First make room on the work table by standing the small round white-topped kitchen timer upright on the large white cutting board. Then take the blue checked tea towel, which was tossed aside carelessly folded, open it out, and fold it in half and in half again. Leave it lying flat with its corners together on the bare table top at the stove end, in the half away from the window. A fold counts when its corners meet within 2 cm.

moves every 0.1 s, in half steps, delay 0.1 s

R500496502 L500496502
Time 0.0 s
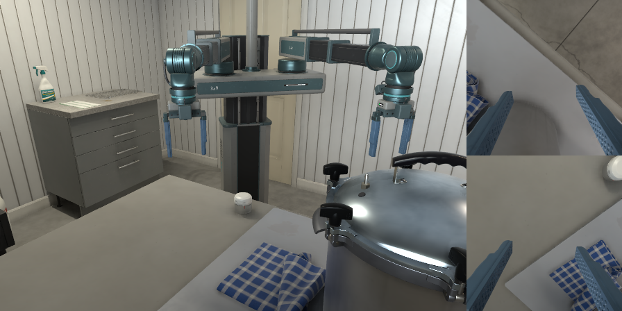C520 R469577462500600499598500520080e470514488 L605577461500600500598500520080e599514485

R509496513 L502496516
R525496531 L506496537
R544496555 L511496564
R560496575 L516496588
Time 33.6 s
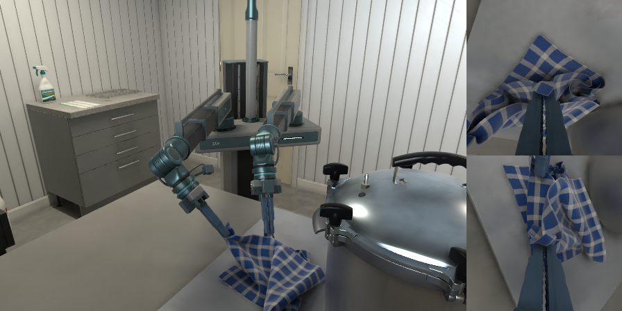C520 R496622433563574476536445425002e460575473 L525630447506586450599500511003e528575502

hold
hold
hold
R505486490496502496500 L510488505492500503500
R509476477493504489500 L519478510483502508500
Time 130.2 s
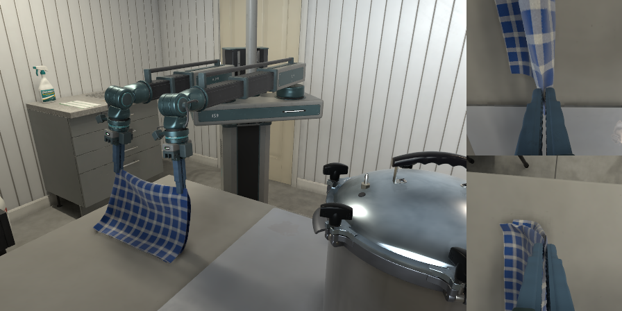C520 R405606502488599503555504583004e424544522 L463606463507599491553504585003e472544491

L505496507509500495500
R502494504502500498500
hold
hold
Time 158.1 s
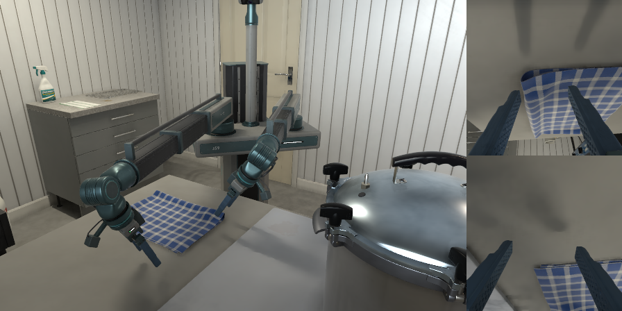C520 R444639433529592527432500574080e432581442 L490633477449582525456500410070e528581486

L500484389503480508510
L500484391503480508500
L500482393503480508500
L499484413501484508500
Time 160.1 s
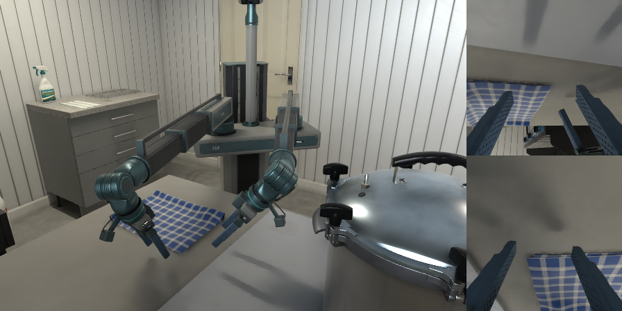C520 R450639444525592530423500564049e439580450 L490629444438577516475500403080e533580459

R522496539500488500460
R517496530500490500470
R508496517
hold
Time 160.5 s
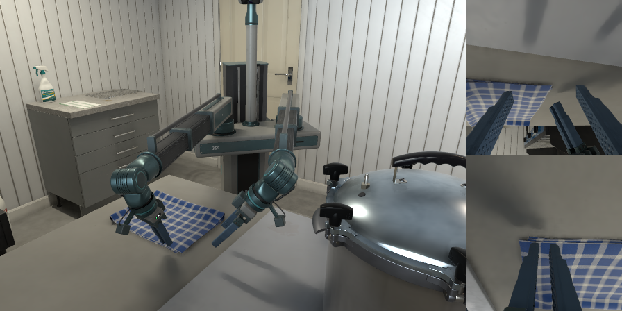C520 R453639449523592531420500560011e443581455 L490629444438577516475500403080e533581459

hold
hold
hold
R502500502 L502500502
R502512502e500518496 L502512502e502518498
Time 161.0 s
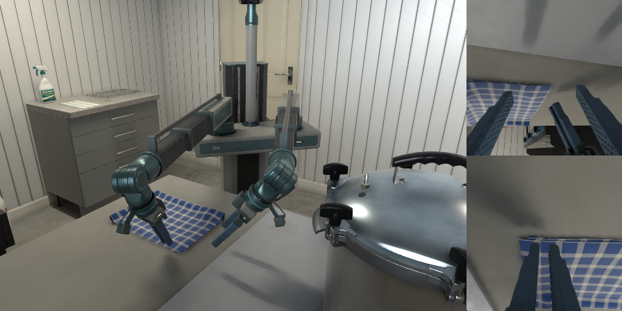C520 R453639449523592531420500560011e443581455 L490629444438577516475500403080e533581459

R502526502e500532498 L502526502e500532498
R502532502e500536498 L500530502e500536498
R502524502e500530498 L500524502e500530498
Re500514496 Le500514498
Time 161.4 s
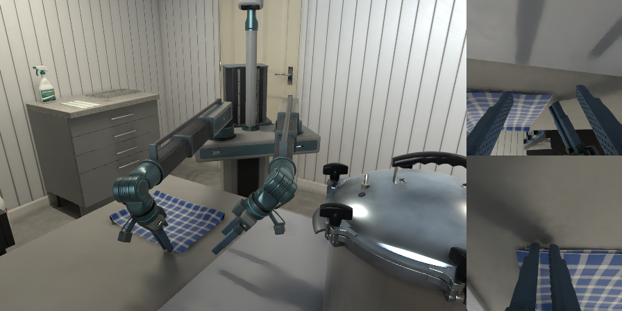C520 R453646449523592531420500560011e443588455 L490636444438577516475500403080e533588459

hold
R500494502
hold
hold
L502496502
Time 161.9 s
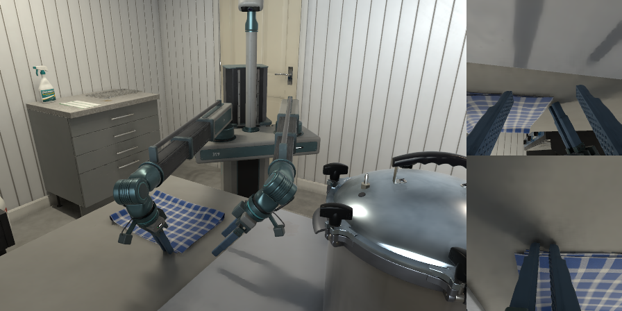C520 R453646449523592531420500560011e443588455 L490637444438577516475500403080e533588459

hold
R502498500 L502498502
hold
R502496502
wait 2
R505496507
R509496513
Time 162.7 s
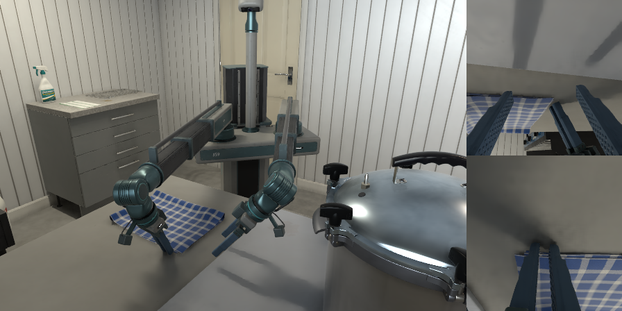C520 R453647449523592531420500560011e443588455 L490637444438577516475500403080e533588459

R516494522
R521494530502498498500
R502496500500500500500
L502498500
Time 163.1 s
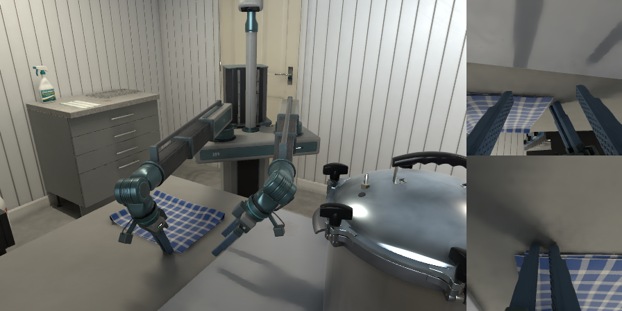C520 R453647449522593529420500560011e444588456 L490636444438577516475500403080e533588459

R502496502502500500500
hold
R502496502
hold
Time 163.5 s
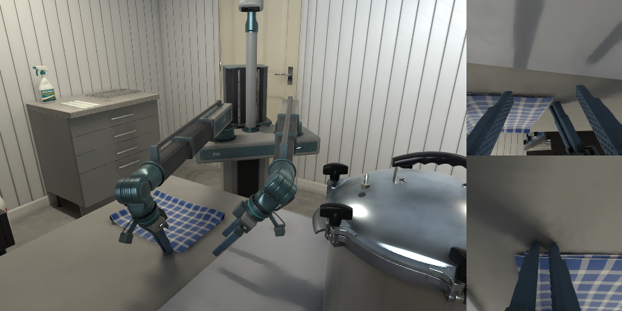C520 R453647449522593529420500560011e444588456 L490636444438577516475500403080e533588459

R502492502 L500492502
R502480502e500484502 L500480502e500484502
R502470502e500476502 L502470502e500476500
R502474502e500480500 L502474504e500480500
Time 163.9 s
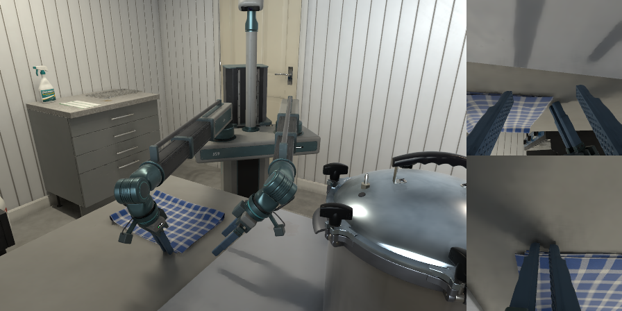C520 R453645449522593530420500560011e444585456 L490634444438577516475500403080e533585459

hold
hold
R502496502
hold
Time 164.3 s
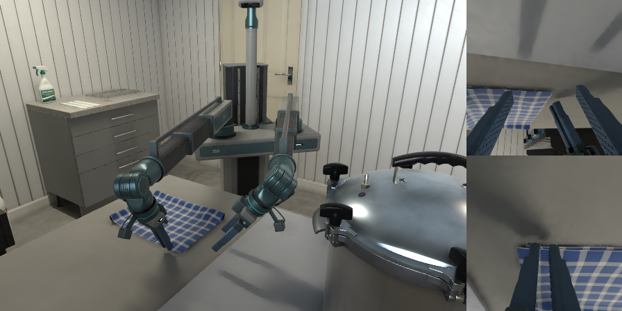C520 R453643449522593530420500560011e444584456 L490633444438577516475500403080e533584459

hold
R500500502491500505500
R500508500485500510500
R502512502478500516500
R500512500472500521500
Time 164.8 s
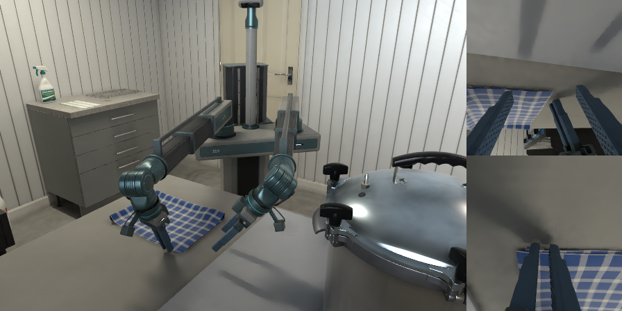C520 R453645449515597520420500560011e448584462 L490633444438577516475500403080e533584459

R500508500469500523500
R500504500472500521500
R500498500476500517500
R500496500483500512500
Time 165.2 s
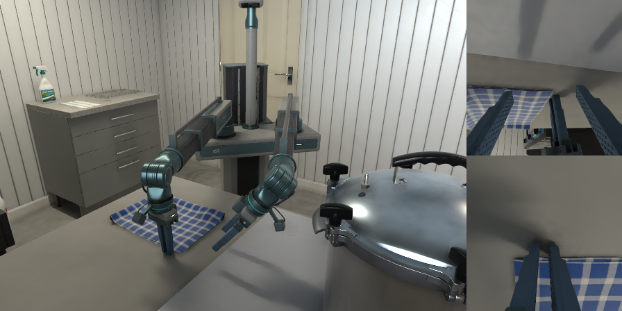C520 R452647449500600499420500560011e456584474 L490633444438577516475500403080e533584459

R500494500491500507500
hold
hold
R504496504
R507496509
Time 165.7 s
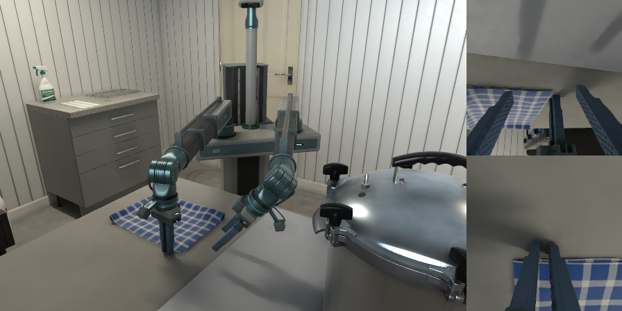C520 R452647449497600495420500560011e458584477 L490633444438577516475500403080e533584459

R510496515
R514496520
R514496522
R512496519
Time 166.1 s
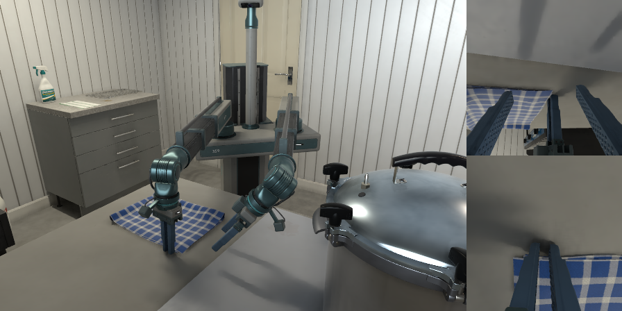C520 R453647450497600495420500560011e459584479 L490633444438577516475500403080e533584459

R509496513
hold
hold
R505496507
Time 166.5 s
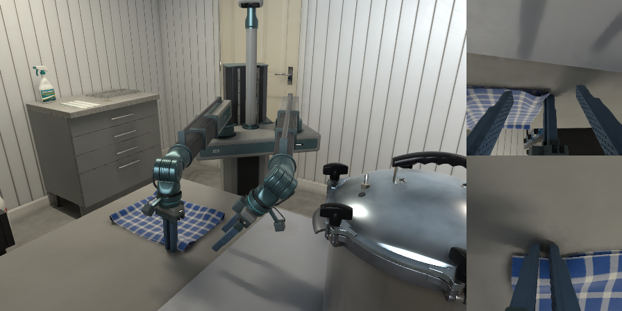C520 R454647452496600495420500560011e460584480 L490633444438577516475500403080e533584459

R505496507500500498497 L500496502500500500489
R506496505499500492500 L491496507500504500500
R506494501496500485496 L480496516500508500478
R504492496490500479500 L467496527500512500500
R505488492485502472500 L460496532500516500468
